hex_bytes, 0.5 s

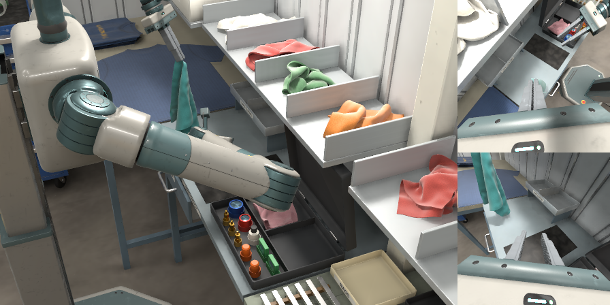R -48 1024 1488, 20 58 79, 97 1 -25, 40. L -184 845 1747, 42 88 -21, -44 0 -90, 2. Base. Camera 1191, -1 58 82, 100 2 0

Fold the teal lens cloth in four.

800800800800800800AF38B684B8386C87F7A60FFF800800800
